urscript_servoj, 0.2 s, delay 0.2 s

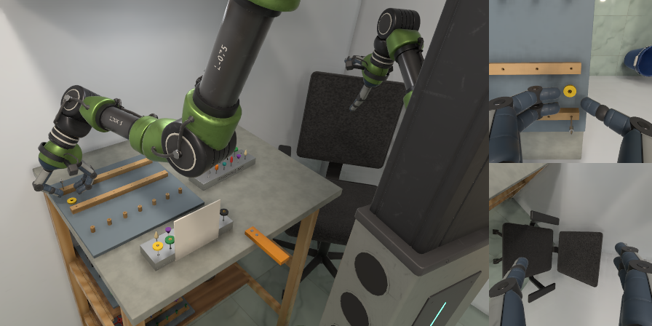R joints 15 -16 141 3 -115 4, 430 -310 260, 73 -20 -65, 61 -23 76, 126, tips 0 -75 146, 12 74 147, -12 74 147. L joints 28 12 77 -39 -78 -103, 470 503 37, 0 0 -100, -18 98 0, 26, tips 0 22 129, 12 -21 131, -12 -21 130. Torso joints 784. Base. Camera -324 471 629, 72 -42 -55, -45 -89 9
servoj([0.2682, -0.2786, 2.4575, 0.0489, -2.0125, 0.0638]) # right
rq_move(0) # right
set_thumb([0.000, -0.075, 0.146]) # right
set_index([0.012, 0.074, 0.147]) # right
set_middle([-0.012, 0.074, 0.147]) # right
servoj([0.4851, 0.2052, 1.3432, -0.6812, -1.3583, -1.7964]) # left
rq_move(202) # left
set_thumb([0.000, 0.022, 0.129]) # left
set_index([0.012, -0.021, 0.131]) # left
set_middle([-0.012, -0.021, 0.130]) # left
set_torso([0.784])
set_base([0.000, 0.000, 0.0000])

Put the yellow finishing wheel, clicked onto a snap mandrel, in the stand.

servoj([0.4851, 0.2153, 1.2472, -0.6933, -1.2855, -1.7338]) # left
rq_move(203) # left
set_base([0.000, 0.000, -0.0002])
